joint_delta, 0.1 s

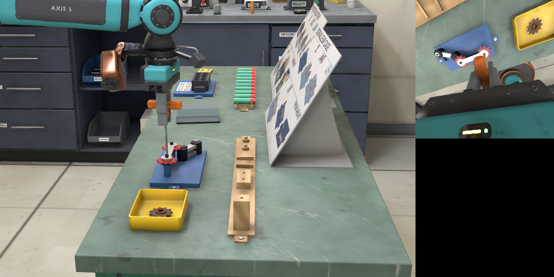R joints -13 -4 100 0 84 -158, 605 126 147, 0 0 -100, -15 -99 0, 16. Camera 786 -1182 556, -6 94 -33, 100 6 -1

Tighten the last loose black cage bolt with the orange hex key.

R501502497500502499484
